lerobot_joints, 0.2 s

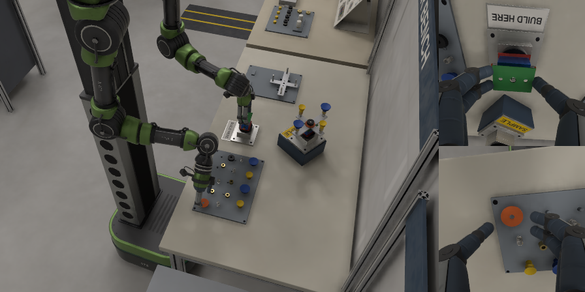R joints -13 -15 100 -39 -92 -79, 354 -227 59, 0 0 -100, -7 100 0, 52, tips 0 -35 146, 12 34 146, -12 34 147. L joints -23 -12 106 -40 -104 -68, 388 175 115, 14 0 -99, -5 100 -1, 53, tips 0 37 145, 12 -33 146, -12 -33 146. Torso joints 841. Base. Camera 709 -1020 1374, -22 61 -76, 94 35 1
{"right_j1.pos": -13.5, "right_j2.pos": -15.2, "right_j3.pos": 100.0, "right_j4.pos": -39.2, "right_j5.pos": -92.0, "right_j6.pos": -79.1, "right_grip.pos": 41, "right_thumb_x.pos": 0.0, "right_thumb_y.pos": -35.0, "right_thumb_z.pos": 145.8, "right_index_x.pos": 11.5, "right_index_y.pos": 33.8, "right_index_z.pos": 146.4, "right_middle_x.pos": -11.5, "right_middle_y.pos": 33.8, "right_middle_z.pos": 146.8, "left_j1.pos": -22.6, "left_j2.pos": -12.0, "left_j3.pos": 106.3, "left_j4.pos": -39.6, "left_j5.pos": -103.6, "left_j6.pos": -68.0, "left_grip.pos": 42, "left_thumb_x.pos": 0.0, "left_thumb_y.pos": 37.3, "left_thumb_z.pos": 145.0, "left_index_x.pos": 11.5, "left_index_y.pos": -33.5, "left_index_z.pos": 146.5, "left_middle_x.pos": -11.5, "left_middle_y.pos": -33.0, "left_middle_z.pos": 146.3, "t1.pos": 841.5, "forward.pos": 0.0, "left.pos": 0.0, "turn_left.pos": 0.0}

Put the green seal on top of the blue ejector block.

{"right_j1.pos": -13.5, "right_j2.pos": -15.2, "right_j3.pos": 100.0, "right_j4.pos": -39.2, "right_j5.pos": -92.0, "right_j6.pos": -79.1, "right_grip.pos": 41, "right_thumb_x.pos": 0.0, "right_thumb_y.pos": -35.2, "right_thumb_z.pos": 145.9, "right_index_x.pos": 11.5, "right_index_y.pos": 33.6, "right_index_z.pos": 147.0, "right_middle_x.pos": -11.5, "right_middle_y.pos": 33.8, "right_middle_z.pos": 147.0, "left_j1.pos": -22.6, "left_j2.pos": -12.1, "left_j3.pos": 105.8, "left_j4.pos": -39.5, "left_j5.pos": -103.2, "left_j6.pos": -67.6, "left_grip.pos": 31, "left_thumb_x.pos": 0.0, "left_thumb_y.pos": 27.9, "left_thumb_z.pos": 143.9, "left_index_x.pos": 11.5, "left_index_y.pos": -26.4, "left_index_z.pos": 145.4, "left_middle_x.pos": -11.5, "left_middle_y.pos": -26.3, "left_middle_z.pos": 145.2, "t1.pos": 841.4, "forward.pos": 0.1, "left.pos": -0.1, "turn_left.pos": 0.0}
